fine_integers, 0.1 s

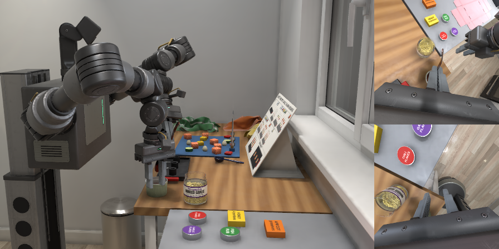R 400 -268 103, 0 0 -100, -71 -71 0, 32. L 415 -92 187, 25 -53 -81, -71 -67 21, 2. Base. Camera 613 -1344 511, -11 97 -21, 99 11 0
40026,-26765,10267,29013,-12029,-10,3221,41499,-9228,18672,24649,-9691,6212,153,0,0,0

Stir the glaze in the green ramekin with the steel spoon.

39986,-26791,10234,29010,-12029,-14,3221,44556,-7240,17381,25009,-5402,3719,0,2,0,4
